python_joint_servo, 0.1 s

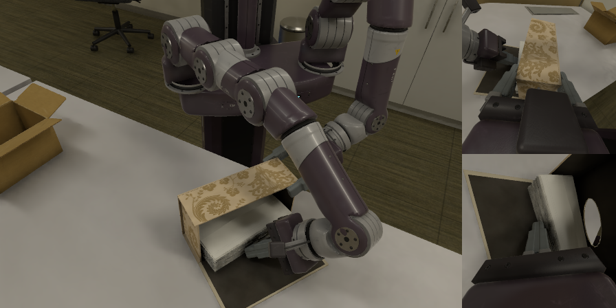R joints -17 86 -13 47 156 -99 90, 511 -147 24, -44 -56 -70, -77 -16 61, 0. L joints -9 28 29 114 -72 -65 10, 409 -61 115, 20 -90 -38, -97 -22 1, 80. Torso joints 592. Camera 862 -300 628, -71 20 -67, 26 97 2
right.servo_j([-0.294, 1.509, -0.230, 0.815, 2.719, -1.724, 1.579])
right.gripper.move(0.000)
left.servo_j([-0.160, 0.495, 0.502, 1.983, -1.256, -1.126, 0.173])
left.gripper.move(0.080)
torso.move(0.592)

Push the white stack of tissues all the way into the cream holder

right.servo_j([-0.285, 1.460, -0.210, 0.900, 2.716, -1.670, 1.595])
left.servo_j([-0.160, 0.494, 0.503, 1.983, -1.255, -1.126, 0.171])
left.gripper.move(0.068)
